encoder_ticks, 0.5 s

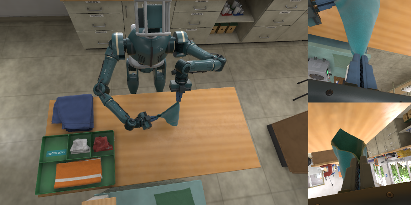R joints 71 25 -73 66 -50 73 -79, 514 2 194, -28 83 -48, -95 -31 0, 5. L joints 114 32 -76 98 -92 103 66, 489 116 441, 47 0 -88, 0 100 0, 2. Torso joints 414. Base. Camera 854 -139 1323, -37 12 -92, 11 99 8
2852,2333,1217,2802,1481,2875,1145,5,3342,2407,1187,3162,1002,3215,2797,2,414,0,0,2048

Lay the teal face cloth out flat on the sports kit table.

2817,2250,1241,2690,1517,2918,1058,6,3342,2407,1187,3162,1003,3215,2798,0,414,0,0,2048
